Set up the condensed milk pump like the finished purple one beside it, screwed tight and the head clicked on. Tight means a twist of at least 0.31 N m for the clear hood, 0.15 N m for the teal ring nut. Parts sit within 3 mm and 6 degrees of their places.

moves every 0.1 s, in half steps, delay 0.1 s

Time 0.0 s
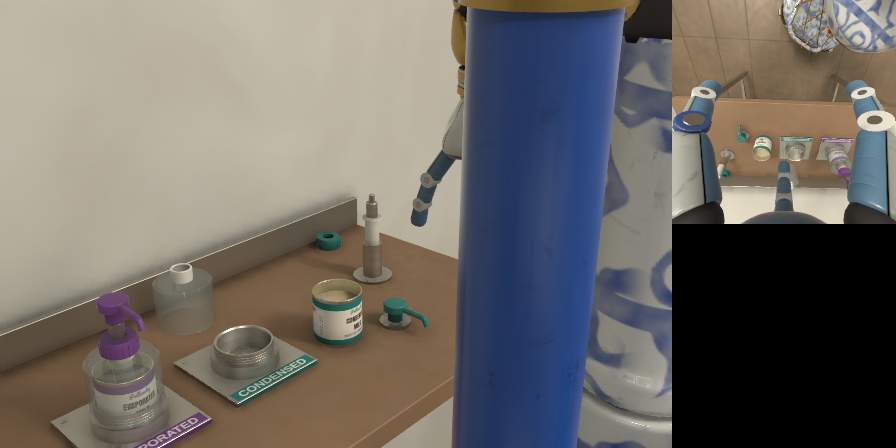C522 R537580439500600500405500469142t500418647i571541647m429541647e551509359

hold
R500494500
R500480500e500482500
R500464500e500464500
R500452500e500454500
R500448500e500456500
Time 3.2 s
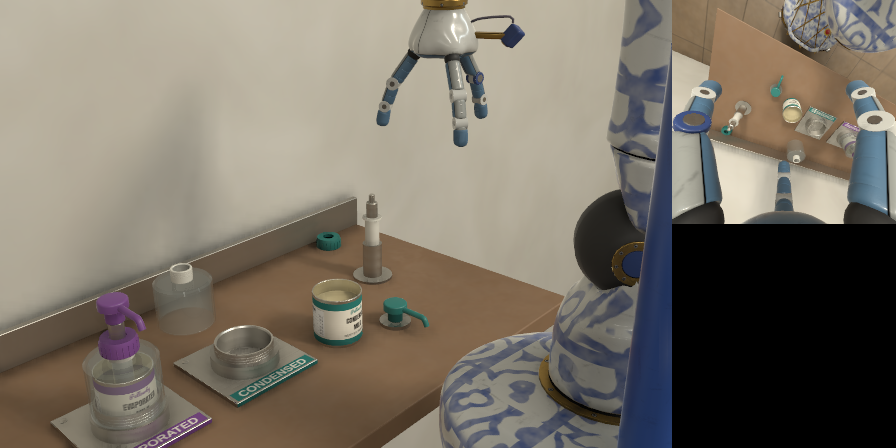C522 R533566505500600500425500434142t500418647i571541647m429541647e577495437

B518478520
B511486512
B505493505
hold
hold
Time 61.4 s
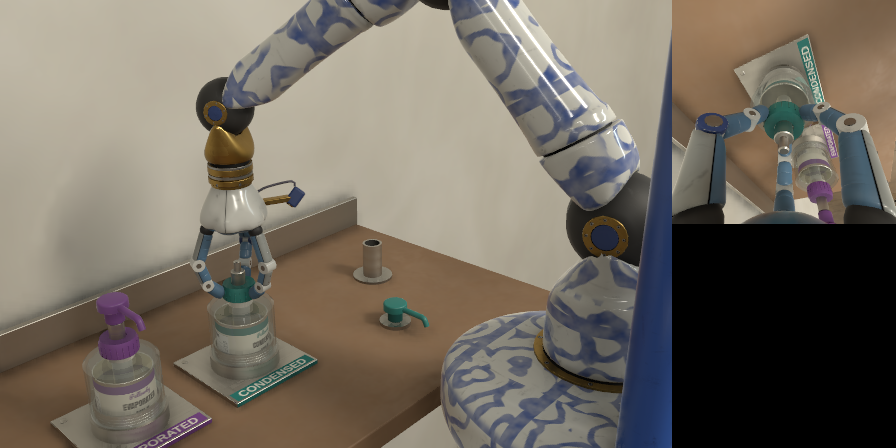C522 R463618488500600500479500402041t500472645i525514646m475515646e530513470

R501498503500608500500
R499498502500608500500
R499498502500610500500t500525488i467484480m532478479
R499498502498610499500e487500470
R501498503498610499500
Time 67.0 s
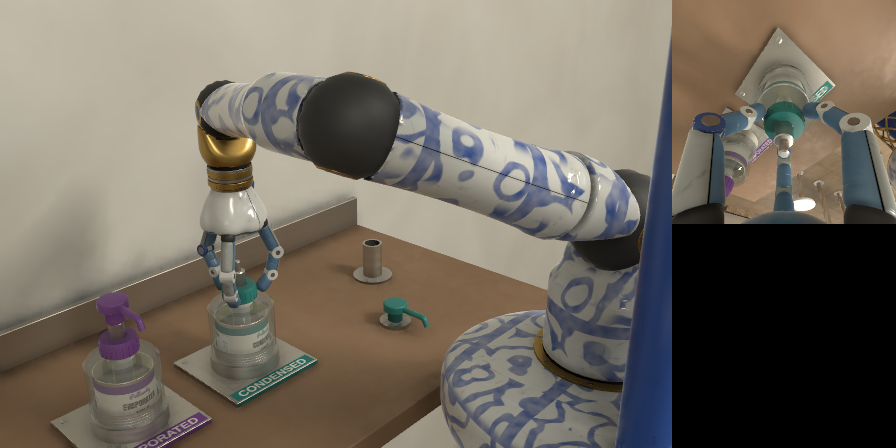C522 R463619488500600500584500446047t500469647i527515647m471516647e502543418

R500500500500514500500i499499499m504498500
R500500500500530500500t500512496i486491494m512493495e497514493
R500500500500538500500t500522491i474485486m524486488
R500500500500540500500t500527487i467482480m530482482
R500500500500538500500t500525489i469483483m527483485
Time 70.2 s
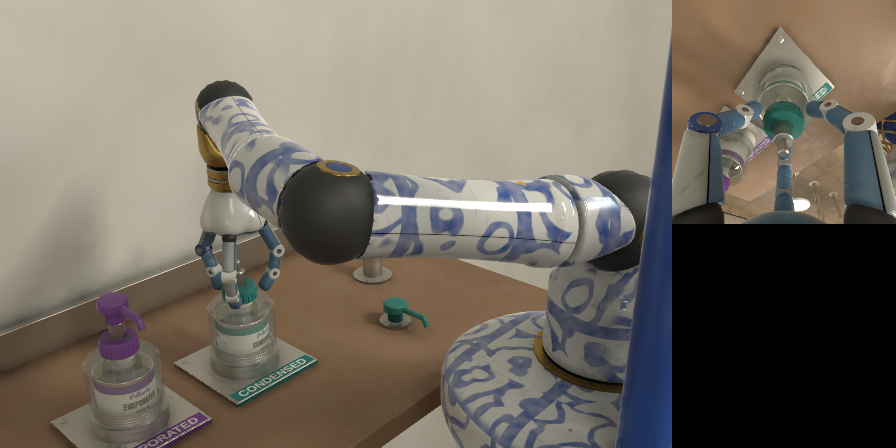C522 R463619488500600500588500452057t500463647i532518647m468519646e497563415

R502498501501448503500t500506500i495497500m504497500
R500500500500462500500m508495500
R500500500500476500500t500506500m504498500
R500500500500490500500t500506500i495497500m504498500
R500498500500510500500t500504498i494497498m505497498
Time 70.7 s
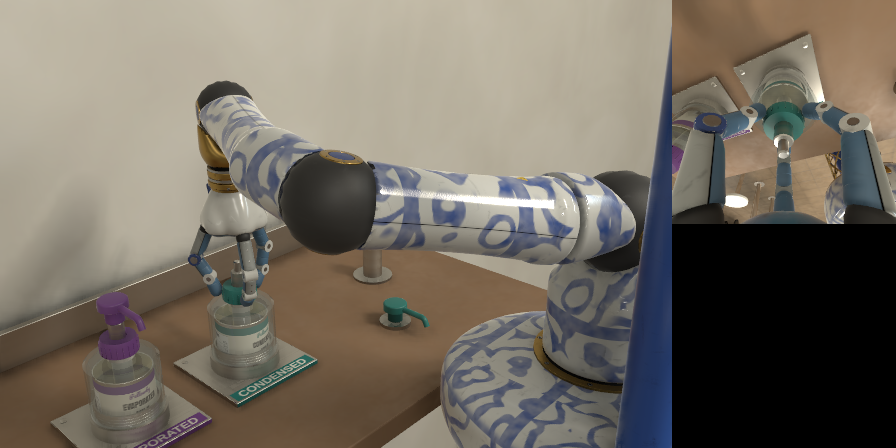C522 R463619488500600500600500492046t500469647i527516647m473515647e498561415

R500500500500536500500t500515494i481489492m519489492e497510501
R500500500500562500500t500524488i471483482m530482483
R502498501501582498500t500525488i468484481m530480481e497518498
R502498501501588498500i467486481m527479482
R501498503500582500500t500524489i466489482m524477484
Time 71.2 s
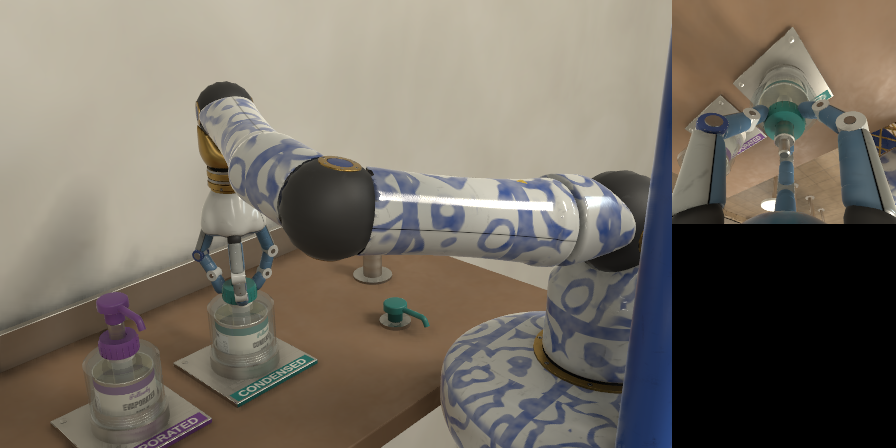C522 R462619488500600500589500455040t500472646i527510646m479517645e497563414

R503498502500568500500i464493482m520475485e497506505
R505498503498550499500i462496482m517471485
R502498501498532499500t500521491i465502485m515468485
Rt500520491i467506487m513465485
Rt501519492i468509488m510464486
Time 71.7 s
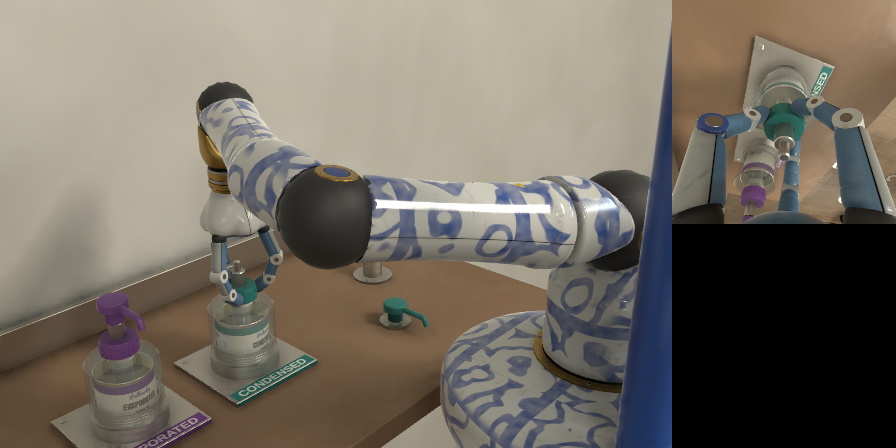C522 R463619489500600500555500417040t500473645i527502645m484524645e497564415

Rt501518493i469511489m509464487
Rt501517493i470512490
Rt500510497i482506496m510482494
Rt500501500i499500500m501498500
Rt500499500i501500500m499500500
Rt500499500i501501500m498500500
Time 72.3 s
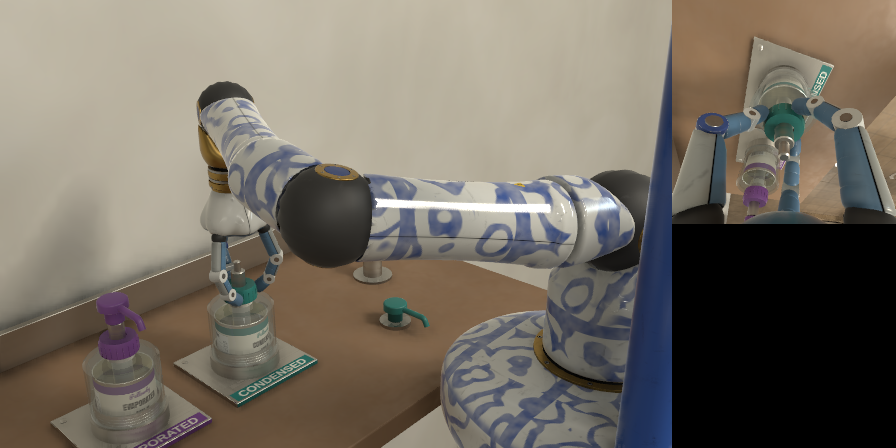C522 R463619489500600500554500416042t500472646i528502645m483526645e497564415

Rt500498500i501502500m497500500
Rt500498500i501502500m497500500
Rt500497499i501503499m497500500
Rt500498499
Rt500501500
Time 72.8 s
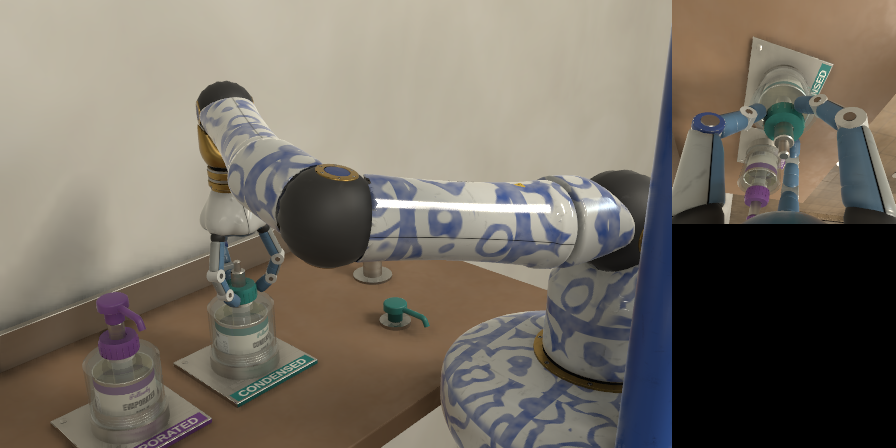C522 R463619488500600500553500415048t500468646i531504645m479526645e497564415

hold
R500490500t500497501i504507502m494499501
R500472500500498500500t500495501i503510502m491496501
R511454505500496500500i501510502m492494501e502482504
R529446514500494500500m495495501e503476507
R550450526500494500500i499504500m497496500e503472509
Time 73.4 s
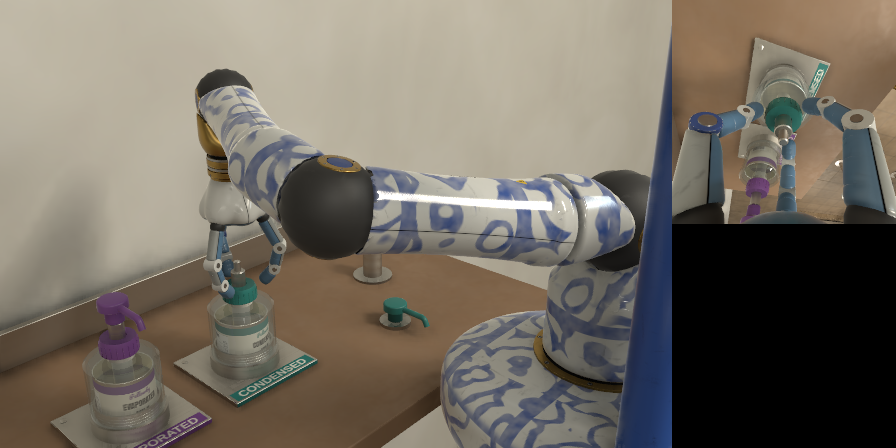C522 R463614489500600500554500416056t500465646i533514646m471522646e497562415

R574466537500492500500e503476509
R587484543500492500500m499499500e500482514
R590500545500492500500i500501500e496488524
R592512547501492498500e495492526
R590522545501492498500e493494532
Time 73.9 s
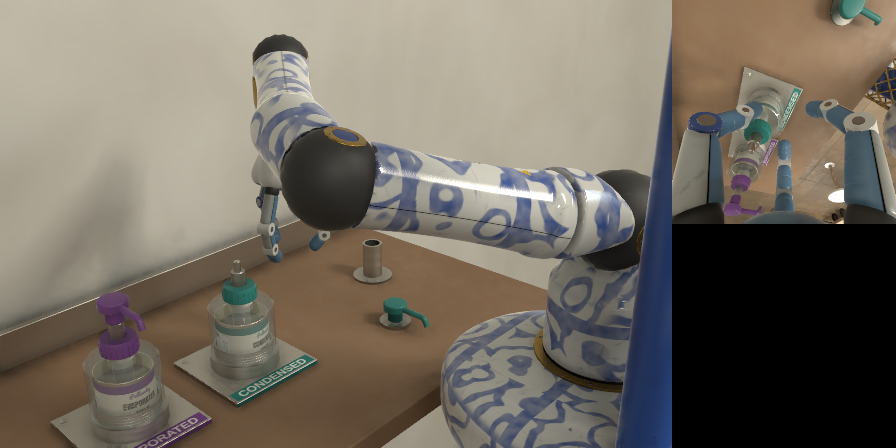C522 R482607498499600500560500420057t500464647i532518646m469519646e497556419

R588530544501490498500e491500535
R588536544501490498500e490504541
R584542544501492498500e489506545
R580550542501492498500e488510550
R574558537501492498500e489514553
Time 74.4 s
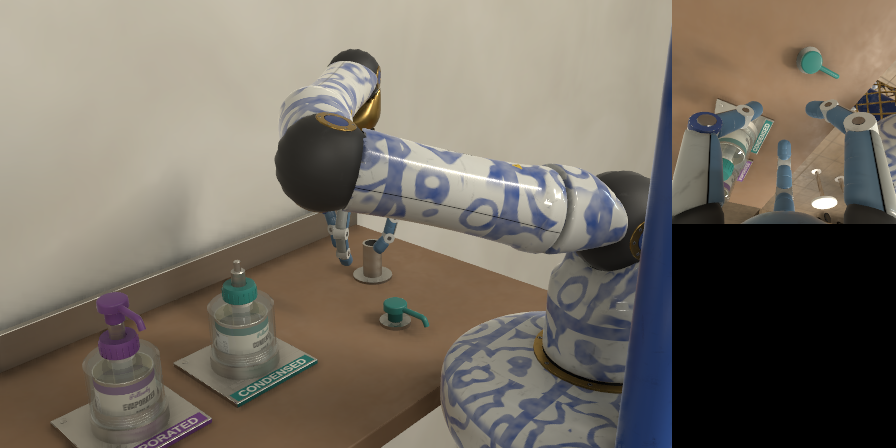C522 R505615510499600500566500425057t500464647i532518646m468519646e495555429

R563568532501492498500e488524547
R547568524501494498500e489530538
R526556512501496498500
R508538503
R501518498
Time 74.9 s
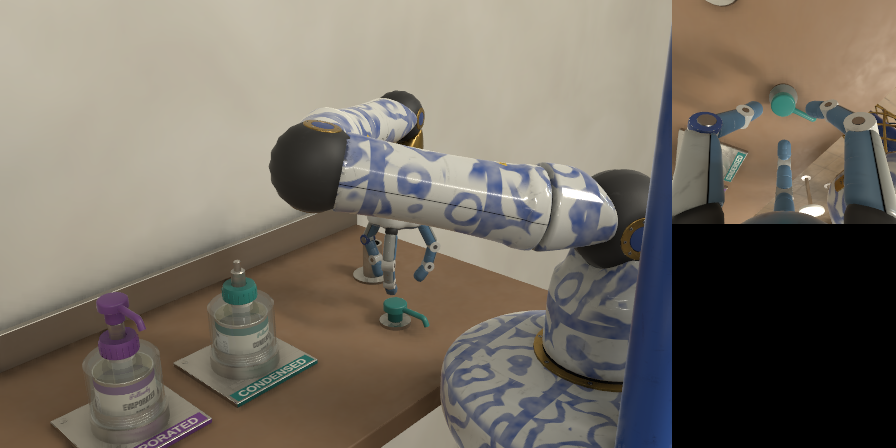C522 R520631517500600499571499429057t500464647i532518646m468519646e492561441

hold
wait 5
R500500500
hold
hold
R498514503t500504500i496498500m504497500
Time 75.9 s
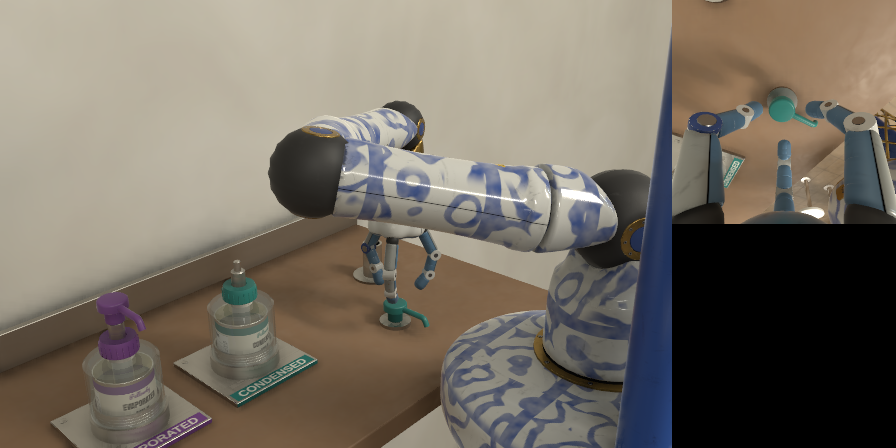C522 R520634517500600500571500429057t500464647i532518646m468519646e492562441

R497526505
R498530503t500504500
R500528500t500507498i492496498m508495498
R500522500t500501500i499499500m501500500e497518501
R500516500t500506499i493496498m507496498
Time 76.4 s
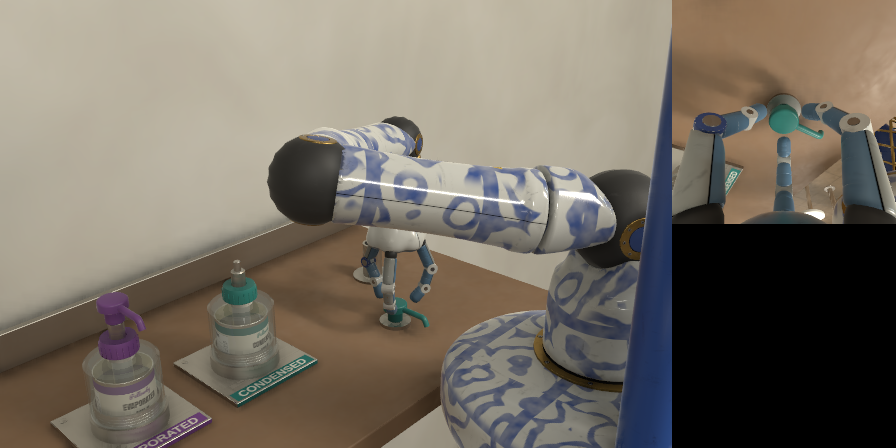C522 R519640517500600500571500429043t500471646i525515646m475514646e492564442

R500510500t500500501i501500501m500500501
Rt500503501i498499501m502498501
Rt500503501i498499502m498501502
R500500500t500504500m498501500
Rt500504500i496498500
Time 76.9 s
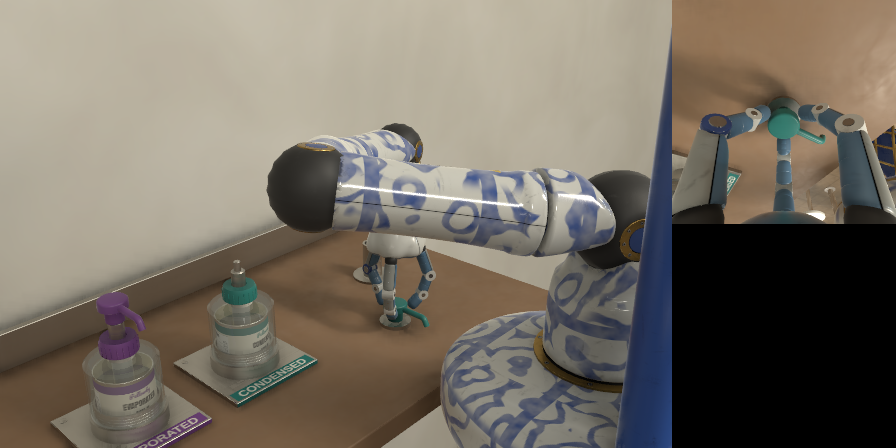C522 R519642517500600500571500429037t500474647i523513647m476514647e491567442

Rt500508497i490494496m511494496
Rt500518492i478487487m525486488
Rt500519490i476486485m527485486
R500498500t500518491i478488487m524486488
R500488500t500517492m523487488
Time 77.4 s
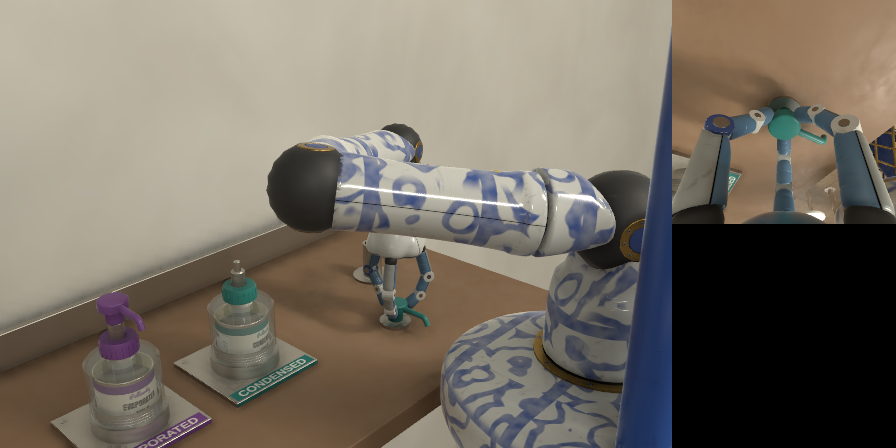C522 R519642517500600500571500429030t500478646i520510646m478513646e491567442

R500474500m523486488
R498460499
R491448496e504476486
R474432488e506474473
R457420478t500518492i477488487m524485487e509470458
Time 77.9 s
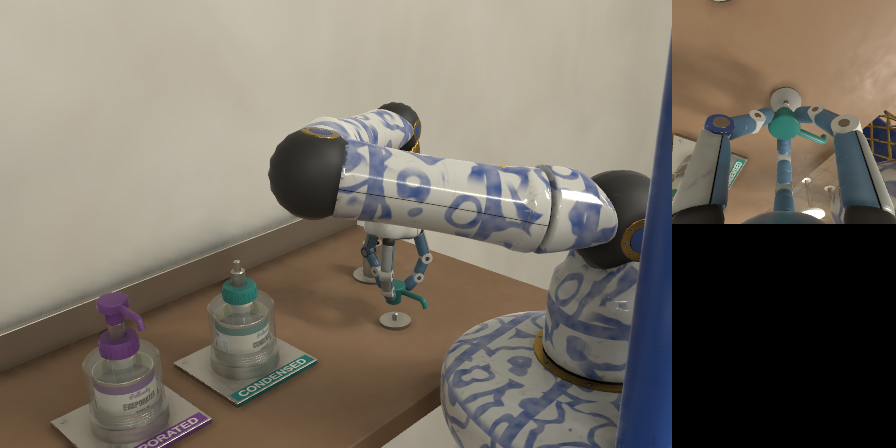C522 R518632517500600500571500429030t500478646i520511646m478513646e492562440

R443420470t500520490i474486484m527483484
R434426466t500523488i471485481m530482481
R426432463t500524487m531481480
R423438461e512486460
R420442458e511492462
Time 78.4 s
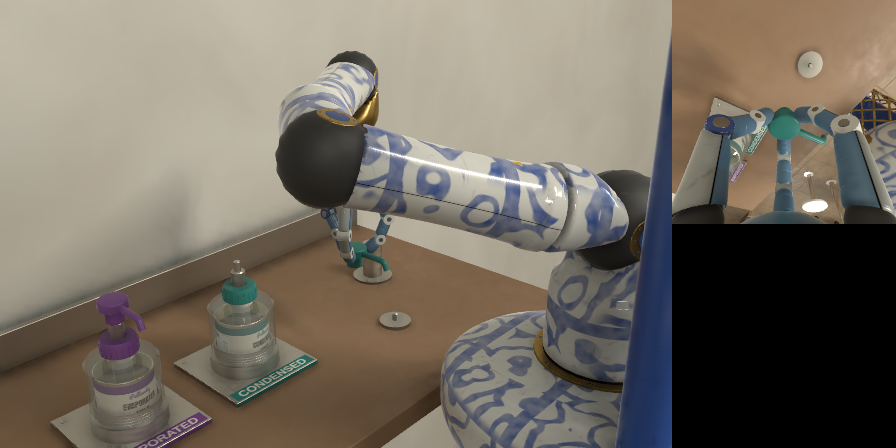C522 R501613508500600500571500429030t500479645i519511645m478513646e496554428

R420446458e511490469
R417450459499502502500e511488476
R413456457e509492479
R410462455e508490484
R412468456e514472490
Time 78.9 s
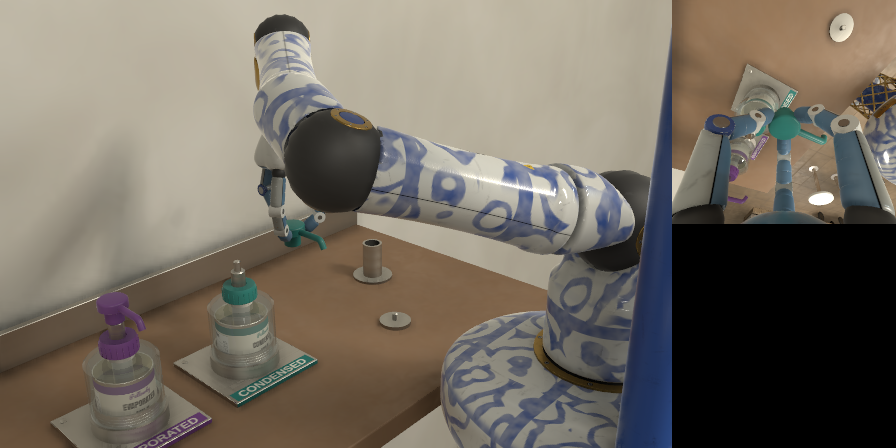C522 R479599497500600501570500428030t500479645i519511645m478513646e498552420

R421482460e511474495
R436496467499500502500
R460516481
R483528493
R498520499t500520490i474486484m528482483
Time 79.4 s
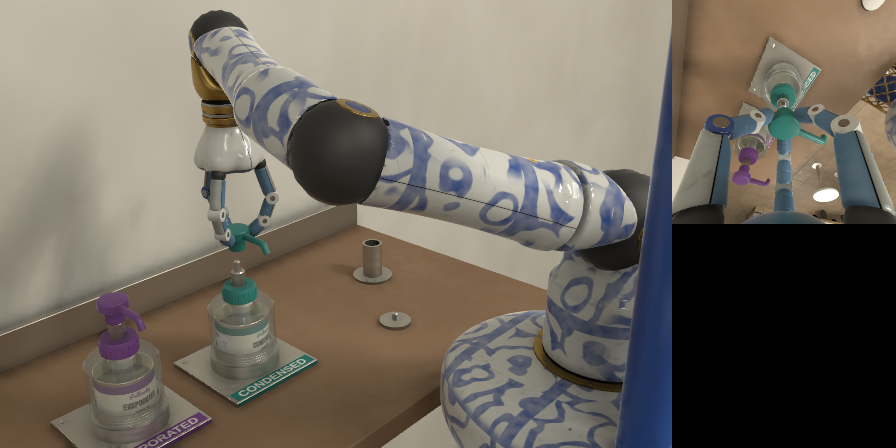C522 R463598489501600500570500428030t500479645i519511645m478513646e500550418

Rt500515493i480490489m522486488
R500500500
Rt500516493
Rm523485487
hold
hold
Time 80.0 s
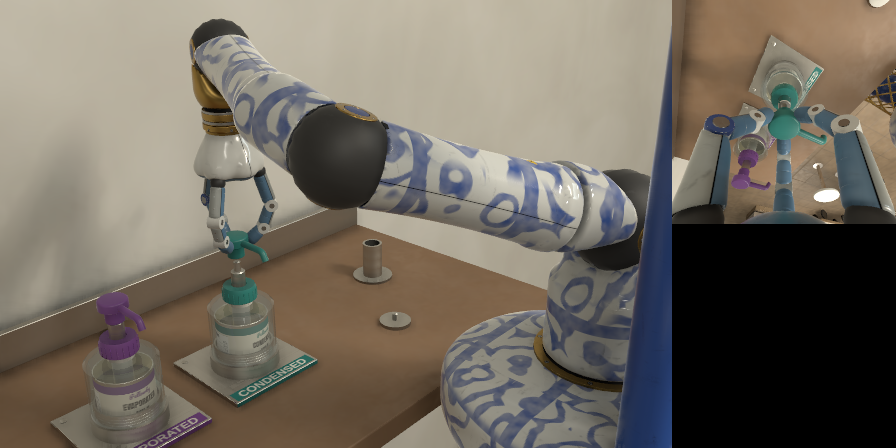C522 R462600488500600500570500428030t500478646i519511646m478512646e500551417

R502504501500502500500
R501508503500504500500
R499514502
R500516500
R501518498i480490490m522486488
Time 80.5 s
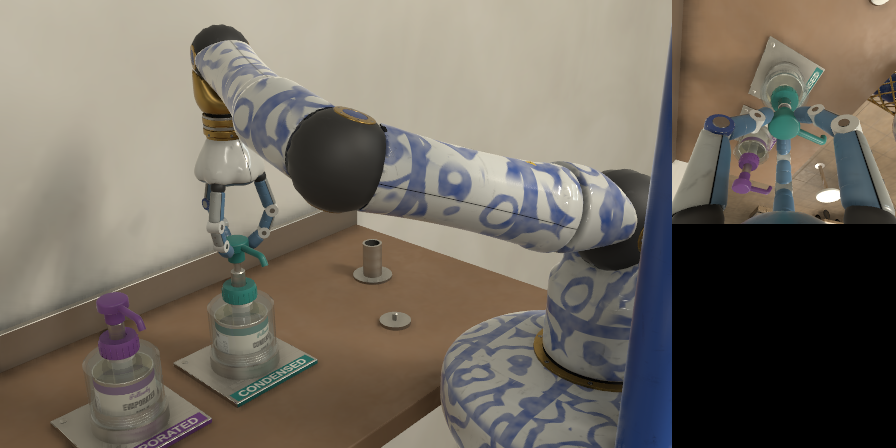C522 R462602489500600500569500427030t500478646i519511646m478512646e499551417

R500522500
R499526502t500519491i477488488m525484486
R500526500t500521489i475487485m528483483
R500524500t500523487i472485482m531481480e496520495
R500518500i471484481m531483481e497516498
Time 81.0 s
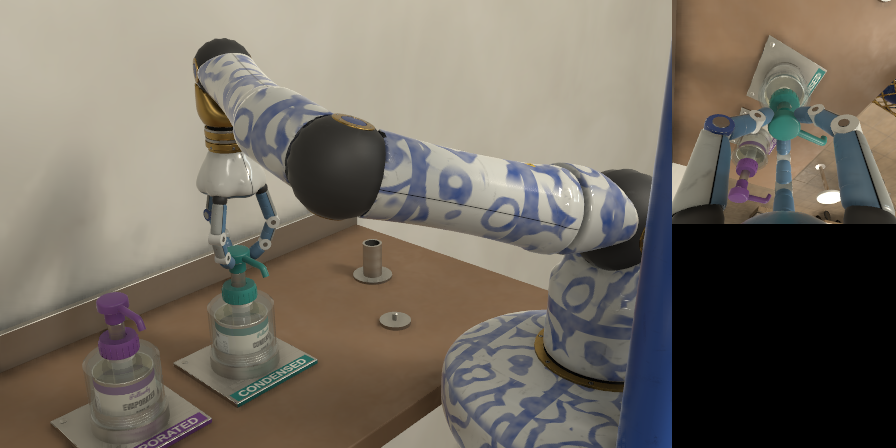C522 R463606489499600500569501427030t500478645i519511645m478512645e499553417

Rt500525486i470483479m533482479
Ri469483479
Rm534481478
hold
R498514499
R498508499
R500500500
R500498500
R500496500
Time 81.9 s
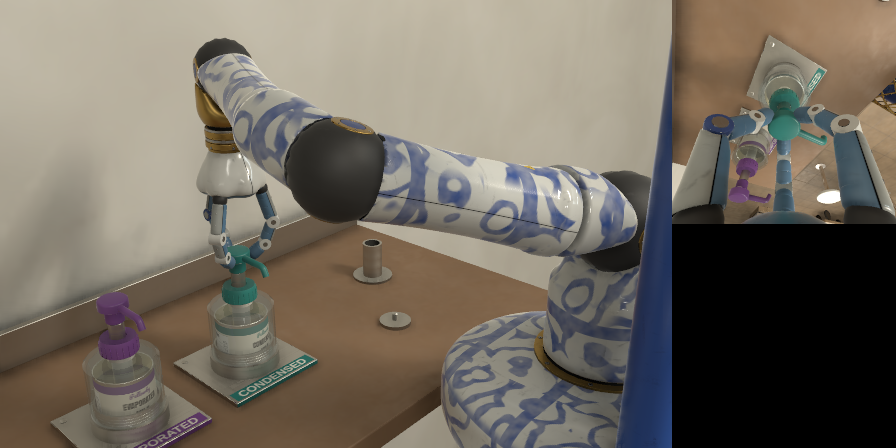C522 R463606489500600500568500427030t500478645i519510645m478512645e499554417

hold
R500496500
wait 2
R500498500t500513494i483491491m518489491
R500500500t500499500i499500500m501500500
Ri501500500m499500500
R500498500
R500482500t500500499
R500462500t500499500i500500499m499500500
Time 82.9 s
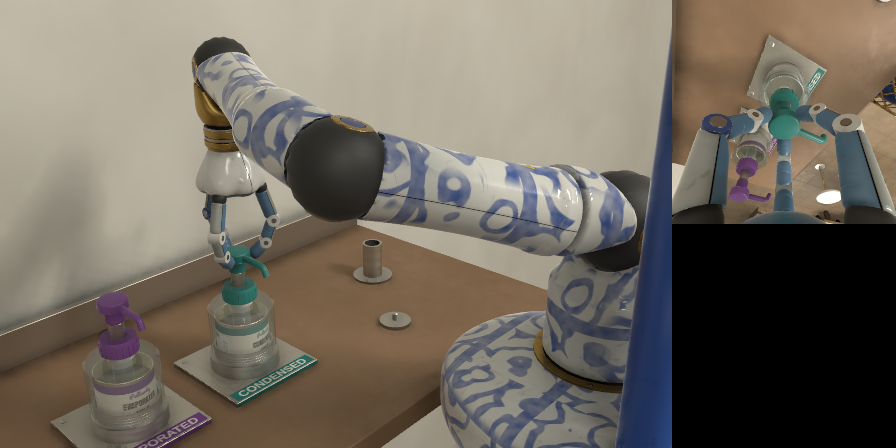C522 R462605489500600500569500427034t500476645i522511646m476513646e499553417

R504440498t500492500i507505500m494504500e507474507
R509428494t500488502i511507501m491506501e508470506
R512438489t500489501i510507501
R514456486t500493501
R511478491m498501500
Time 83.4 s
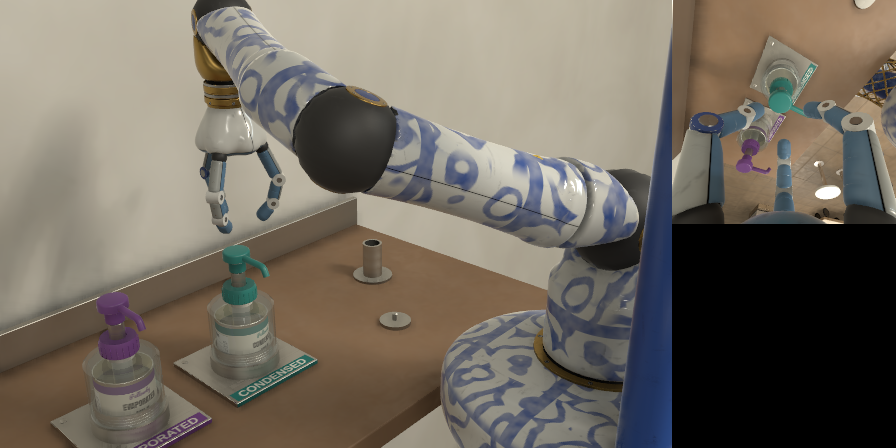C522 R464591487500600500569501427053t500466646i530516646m469518646e501547417

hold
Rt500499500
hold
hold
hold
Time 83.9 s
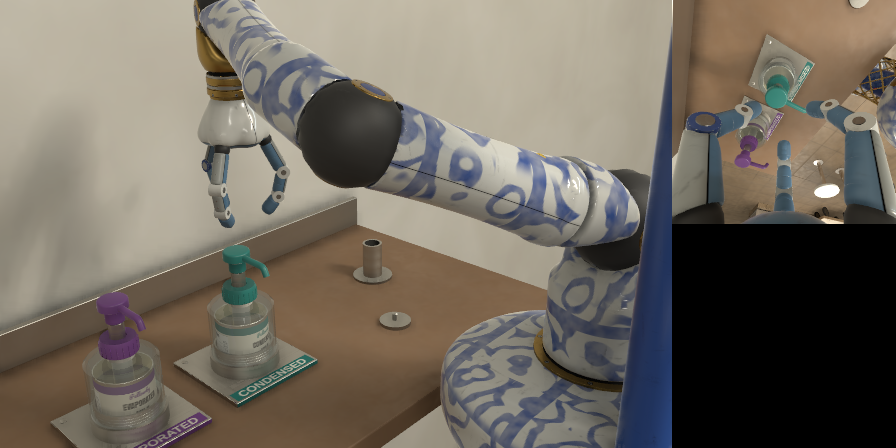C522 R465588486500600500569500427058t500463647i532518646m468519647e502545416

hold
hold
hold
hold
hold
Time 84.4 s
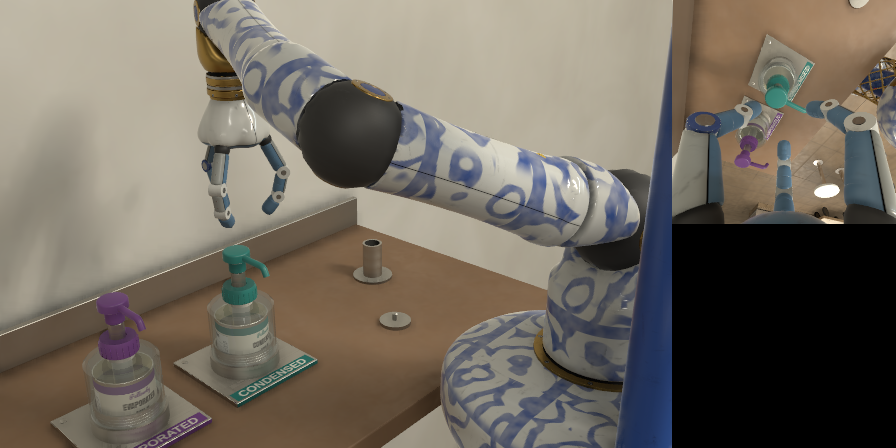C522 R465588486500600500569500427059t500463647i532518646m468519647e502545416

done
